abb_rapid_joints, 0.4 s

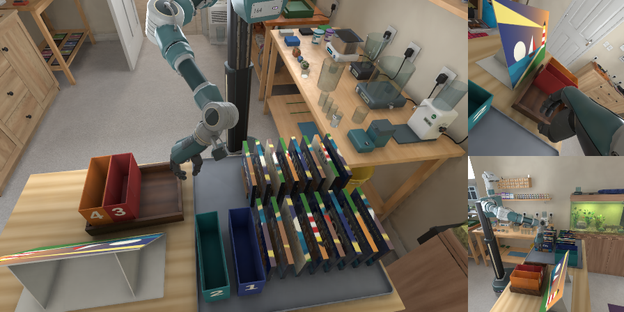R joints 87 49 -111 64 -114 86 -56, 581 -470 165, 0 1 -100, -22 -97 -1, 16, tips 15 31 124, 24 62 125, 6 63 125, -10 41 65, -21 40 59. Torso joints 845. Base. Camera 1035 -528 757, -60 27 -76, 39 92 1
MoveAbsJ [86.5,49.5,-111.4,64.1,-113.6,86.4,-56.2], vmax, fine, tool0;
g_MoveTo 16.3;
Set_thumb [14.5,31.2,124.2];
Set_index [24.1,62.2,125.3];
Set_middle [6.4,62.6,125.4];
Set_ring [-9.8,40.7,65.2];
Set_little [-21.1,39.6,58.8];
Set_torso [845.2];
Set_base [0.0,0.0,0.0];

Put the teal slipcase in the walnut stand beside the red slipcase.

MoveAbsJ [85.2,42.5,-107.8,60.0,-108.7,86.9,-55.7], vmax, fine, tool0;
g_MoveTo 16.5;
Set_thumb [14.5,30.8,124.2];
Set_middle [6.3,63.2,125.7];
Set_ring [-9.8,40.7,66.0];
Set_little [-21.0,39.2,59.3];
